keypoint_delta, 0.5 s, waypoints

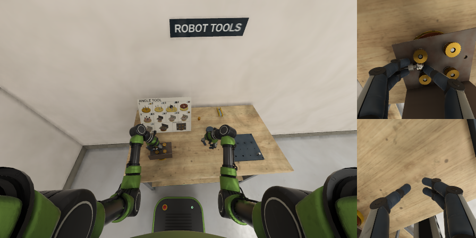R 218 809 393, 0 100 0, 92 0 -40, 23, tips 0 -20 146, 12 20 147, -12 20 147. L -170 820 368, 0 100 1, 98 0 -18, 26, tips 0 22 145, 12 -22 147, -12 -21 147. Base. Head 0 52. Camera 887, 0 78 62, 100 0 0

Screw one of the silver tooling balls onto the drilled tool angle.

R500500500504501499496501502t500500500i500500500m500500500 L500502500496500501504500499t500500501i500500500m500500500 B500500500 E500500
